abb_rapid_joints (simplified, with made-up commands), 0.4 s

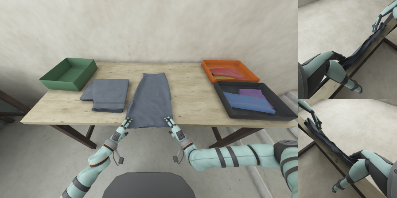R joints 44 57 -93 120 92 77 -84, 415 -111 778, 69 34 -64, 58 28 77, 80, tips 12 -7 104, 18 86 105, 4 86 105. L joints -10 24 -25 120 -31 -6 46, 409 114 778, 69 -33 -64, -58 28 -77, 80, tips 13 7 104, 18 -86 105, 3 -85 104. Torso joints 199. Base. Head 0 40. Camera 168 0 1317, 64 0 -77, 0 -100 0
T_ROB_R: MoveAbsJ [44.3,57.1,-92.9,120.4,91.8,76.6,-83.9], v10, fine, tool0;
T_ROB_R: g_MoveTo 79.8;
T_ROB_R: Set_thumb [12.4,-6.8,104.4];
T_ROB_R: Set_index [17.8,85.5,105.1];
T_ROB_R: Set_middle [3.7,85.6,105.0];
T_ROB_L: MoveAbsJ [-9.7,23.6,-25.3,119.7,-31.1,-6.3,46.2], v10, fine, tool0;
T_ROB_L: g_MoveTo 79.7;
T_ROB_L: Set_thumb [12.5,6.8,104.4];
T_ROB_L: Set_index [17.5,-85.6,105.3];
T_ROB_L: Set_middle [3.2,-85.4,104.4];
Set_torso [198.8];
Set_base [0.0,0.0,0.0];
Set_head [0.0,40.0];

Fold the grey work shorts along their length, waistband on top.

T_ROB_R: MoveAbsJ [43.9,57.1,-93.0,120.6,91.6,76.7,-84.1], v10, fine, tool0;
T_ROB_R: g_MoveTo 77.4;
T_ROB_R: Set_thumb [12.4,-6.9,104.5];
T_ROB_R: Set_index [18.0,82.6,105.9];
T_ROB_R: Set_middle [3.8,83.9,105.2];
T_ROB_L: MoveAbsJ [-9.9,23.4,-25.3,119.5,-31.4,-6.0,46.0], v10, fine, tool0;
T_ROB_L: g_MoveTo 79.0;
T_ROB_L: Set_thumb [12.6,6.9,104.4];
T_ROB_L: Set_index [17.5,-85.4,105.3];
T_ROB_L: Set_middle [3.2,-84.4,105.4];
Set_base [-0.1,0.0,0.0];
